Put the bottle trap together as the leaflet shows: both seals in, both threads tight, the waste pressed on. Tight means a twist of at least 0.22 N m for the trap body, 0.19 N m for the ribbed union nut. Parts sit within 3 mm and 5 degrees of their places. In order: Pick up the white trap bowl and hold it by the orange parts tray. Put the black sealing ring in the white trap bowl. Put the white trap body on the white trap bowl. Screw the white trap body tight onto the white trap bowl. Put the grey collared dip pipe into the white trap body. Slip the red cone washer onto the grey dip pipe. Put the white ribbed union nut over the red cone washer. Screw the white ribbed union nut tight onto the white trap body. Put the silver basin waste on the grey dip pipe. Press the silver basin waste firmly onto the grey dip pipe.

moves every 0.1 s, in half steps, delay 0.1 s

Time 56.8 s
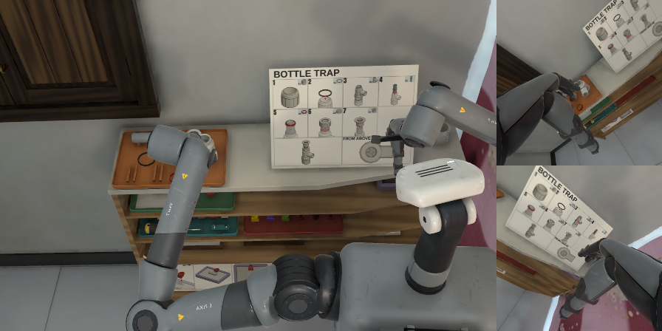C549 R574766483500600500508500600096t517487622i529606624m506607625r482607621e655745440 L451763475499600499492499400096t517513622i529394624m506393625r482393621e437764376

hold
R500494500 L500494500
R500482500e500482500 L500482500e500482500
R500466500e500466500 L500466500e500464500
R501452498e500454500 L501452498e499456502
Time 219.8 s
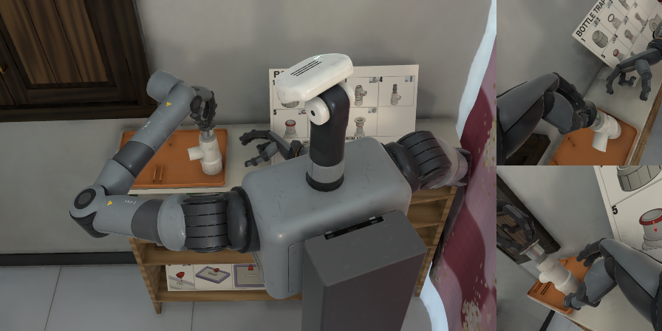C549 R481809529405530489488498599073t517502624i528591625m506592625r487540567e607774477 L453780534500600501448501415014t517468623i525438624m506437624r487460566e403746432

L500512500t500502500i500498500m500499500r500500501
L502510501t499505502m500497501
L503510500t499507502
L501512498t499506502i500496501m500497501
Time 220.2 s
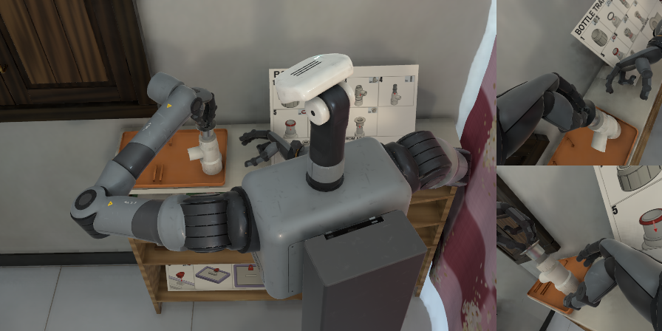C549 R481809529405530489488498599073t517502624i528591625m506592625r487540567e607774477 L453781535500600501448501415011t517466623i525439624m506438624r487460566e404747432

L500514497500500500500t500506501i500496501
L499500502t500507501m500497501
L497500500t500508501i500495501
L500502500i500495501
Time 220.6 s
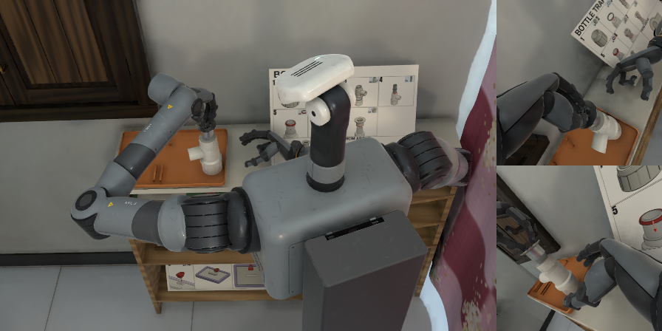C549 R482809528405530489488498599073t517502624i528591625m506592625r487540567e607774477 L453781535500600502448501415014t517468623i525438624m506437624r487460566e404747432

Li500497501
Lt499505501
Li500498501
hold
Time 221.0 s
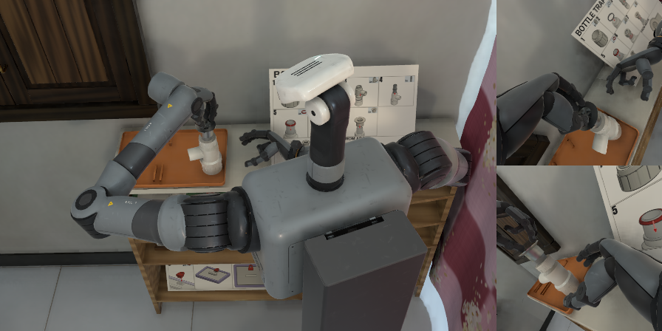C549 R482809528405530489488498599073t517502624i528591625m506592625r487540567e607774477 L453781535500600502448502415019t517471623i525435625m506436625r487460566e404747432

Lt500497500i500501500m500502500
L498504499t501493499i500504499m500504499r500500497
L498492496
L498472496t500503500i500499500m500498500r500500501
L499458492t499508501i500495501m500494501
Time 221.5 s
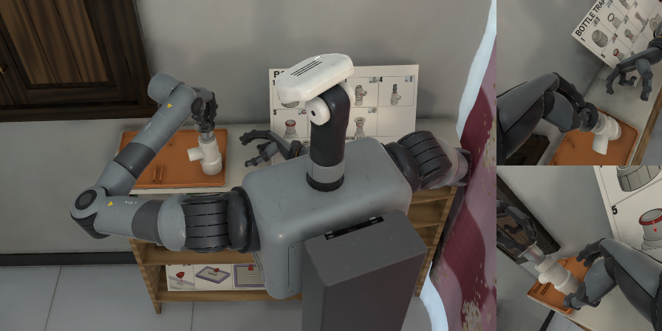C549 R482809529405530489488498599073t517502624i528591625m506592625r487540567e607774477 L453781534500600501448501414011t518466623i525438624m506439624r487460564e403746432

L503456481t499505501i500497501m500497501
L502466476t500507500i501494500m500494500
L503478479t500502500i500498500m500498500
L501488480t500506500i501495500m500495500
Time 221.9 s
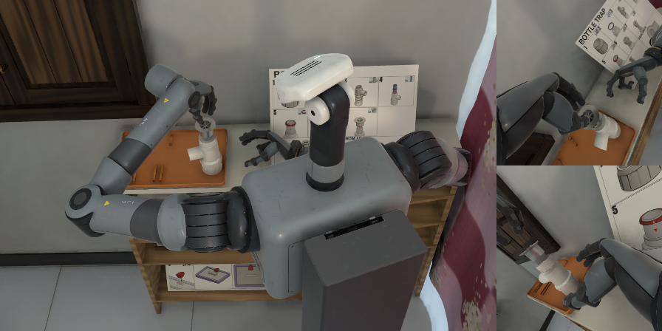C549 R481809529405530489488498599073t517502624i528591625m506592625r487540567e607774477 L453772531500600501448501414022t517472624i525434625m506434625r487460567e402743431

L503492481t500501500i500498500m500498500
L504492483t500506500i501494500m500494500
L503490481t500501500i500498500m500498500
L504490474t500505500i500495500m500495500
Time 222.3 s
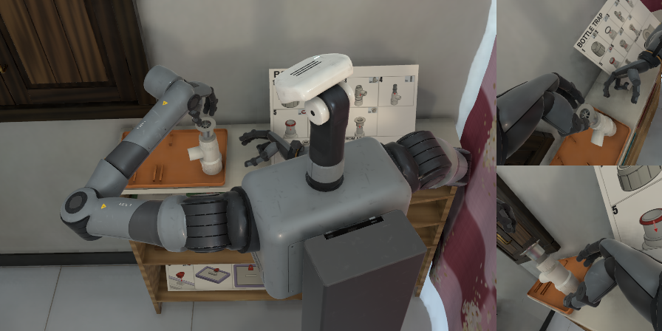C549 R481809529405530489488498599073t517502624i528591625m506592625r487540567e607774477 L454770527500600501448501414031t517477623i526429625m506429625r487460567e400742428

L503488469t500509500i501492500m500492500
L504488464t500515500i501486500m500486500
L506488463t500517500i501485500m500485500
L505492473m500489500
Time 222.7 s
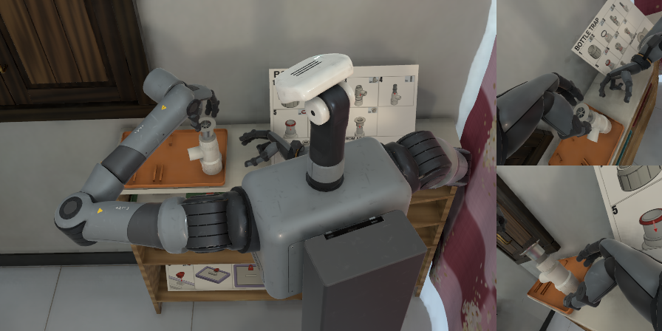C549 R481809529405530489488498599073t517502624i528591625m506592625r487540567e607774477 L455767521500600501448501414050t517486624i527419625m506419625r487460567e398740423

hold
L501500498
hold
hold
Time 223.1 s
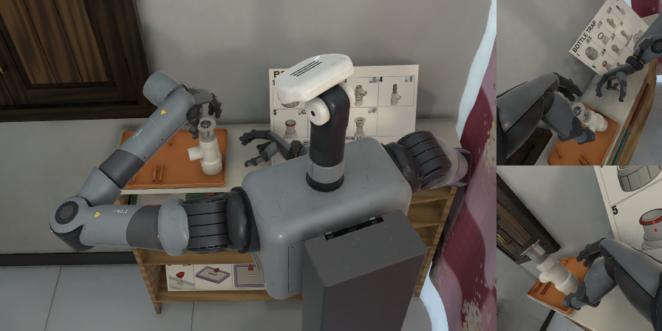C549 R481809529405530489488498599073t517502624i528591625m506592625r487540567e607774477 L455766517500600501448501414072t517498624i528409625m506409625r487460567e397739420

hold
hold
hold
hold
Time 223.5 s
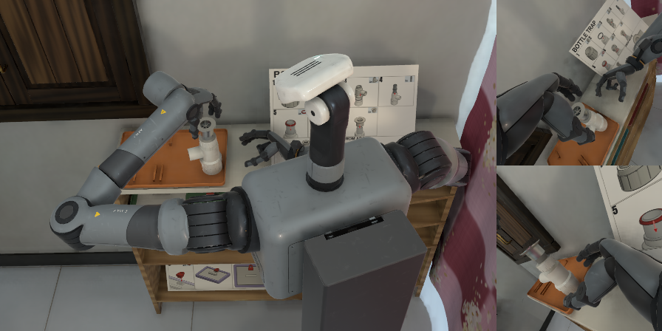C549 R481809529405530489488498599073t517502624i528591625m506592625r487540567e607774477 L455766517500600501448501415073t517498623i528409625m506409625r487460567e397739420

hold
hold
hold
hold
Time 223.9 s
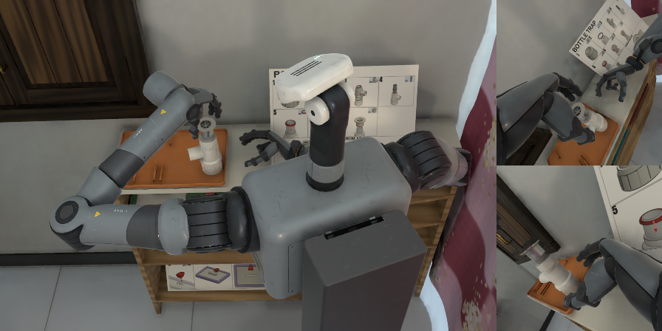C549 R481809529405530489488498599073t517502624i528591625m506592625r487540567e607774477 L455766517500600501448501415073t517498623i528409625m506409625r487460567e397739420

hold
hold
hold
hold
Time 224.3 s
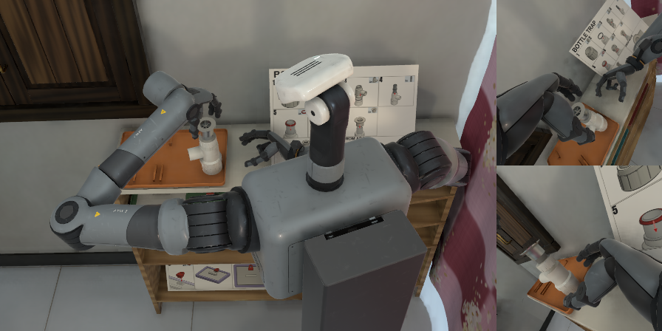C549 R481809529405530489488498599073t517502624i528591625m506592625r487540567e607774477 L455766517500600501448501415073t517498623i528409625m506409625r487460567e397739420

done
